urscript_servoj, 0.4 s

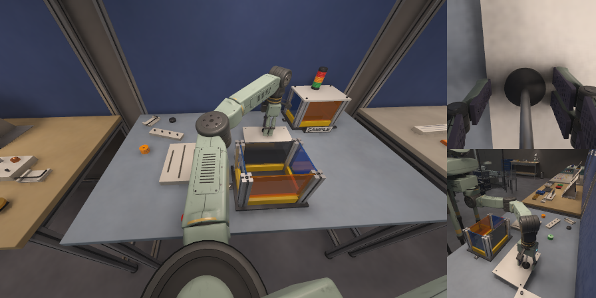R joints 9 96 82 55 90 100 41, 764 -392 47, 1 0 -100, -97 25 -1, 62. Torso joints 618. Base. Camera 235 -22 501, 69 -19 -70, -27 -96 0
servoj([0.1507, 1.6740, 1.4230, 0.9590, 1.5787, 1.7429, 0.7120])
rq_move(123)
set_torso([0.618])
set_base([0.000, 0.000, 0.0000])

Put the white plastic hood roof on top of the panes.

servoj([0.1527, 1.6737, 1.4238, 0.9559, 1.5785, 1.7425, 0.7182])
rq_move(195)
